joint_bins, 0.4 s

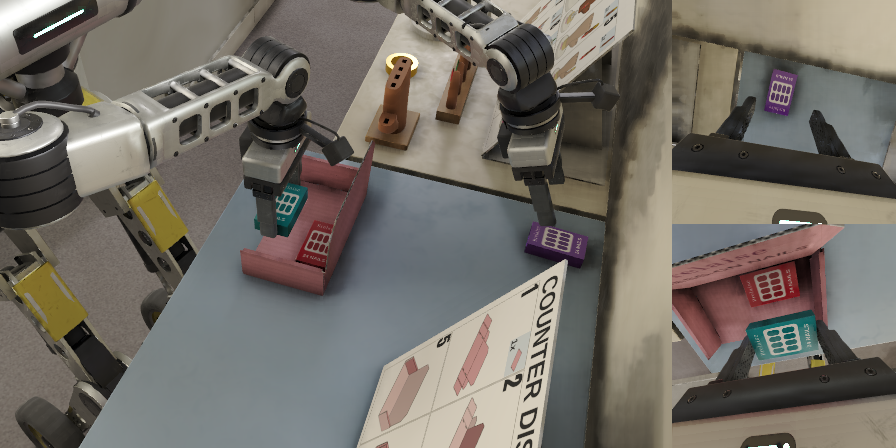R joints 99 2 -98 88 -80 82 -113, 390 70 84, 0 0 -100, 31 -95 0, 77. L joints 89 30 -85 53 72 -75 40, 670 286 100, 38 11 -92, 28 -96 0, 72. Torso joints 329. Base. Camera 818 -431 753, -38 57 -73, 81 58 3

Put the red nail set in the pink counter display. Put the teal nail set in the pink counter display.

122 123 119 125 123 118 130 170 114 111 130 88 128 148 108 166 128 128 128 128
